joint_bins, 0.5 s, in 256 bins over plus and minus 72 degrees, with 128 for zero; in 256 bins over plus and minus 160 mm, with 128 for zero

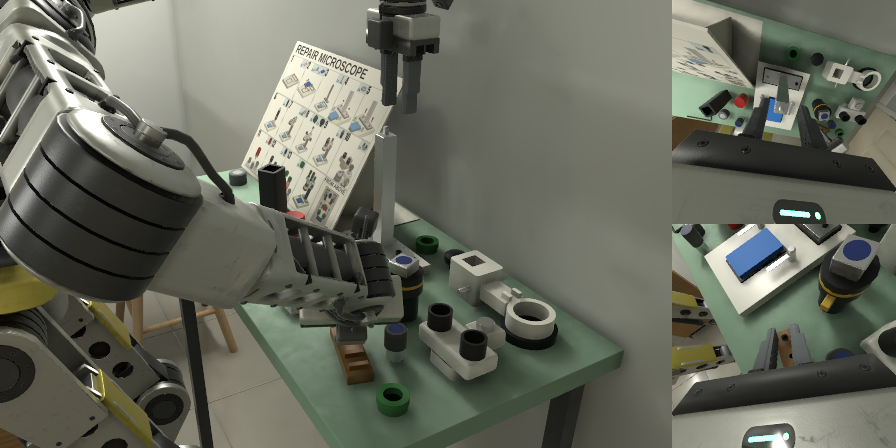R joints 41 85 -79 112 125 -31 -79, 342 -263 35, 24 67 -71, 94 -34 -1, 18. L joints 103 -13 -96 44 -75 93 -119, 505 -91 251, 0 0 -100, 8 -100 0, 40. Torso joints 405. Base. Camera 78 -847 484, 36 82 -44, 92 -40 -1

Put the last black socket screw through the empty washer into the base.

128 128 128 127 128 128 128 1 128 128 128 128 128 128 128 92 128 128 128 128
